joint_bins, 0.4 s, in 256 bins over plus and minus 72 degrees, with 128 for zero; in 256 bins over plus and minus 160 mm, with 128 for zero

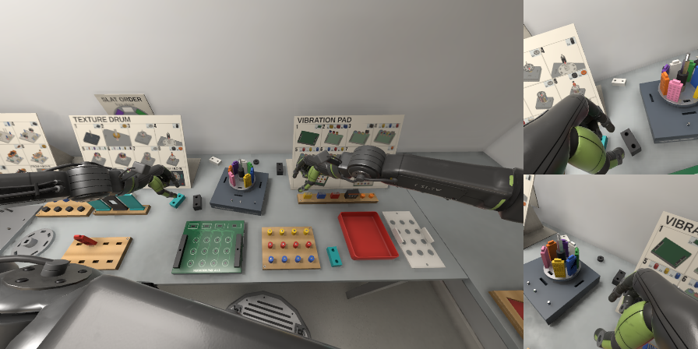R joints 92 38 -105 107 -111 35 -116, 479 -6 164, -17 38 -91, 91 42 0, 28, tips 15 17 124, 15 77 125, 6 43 74, -10 40 66, -21 39 59. L joints 29 111 -59 133 40 -23 94, 356 378 154, 13 -35 -93, -93 -36 0, 14, tips 15 -26 124, 15 -67 125, 6 -43 74, -10 -40 66, -21 -39 60. Torso joints 445. Base. Camera 98 21 611, 64 16 -75, 25 -97 0

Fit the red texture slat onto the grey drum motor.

128 128 128 128 128 128 128 74 128 128 128 128 128 128 128 128 128 128 128 128 128 128 128 115 148 113 114 131 175 113 37 128 128 128 128 128 128 128 128 128 128 128 128 128 128 128 128 128 128 128
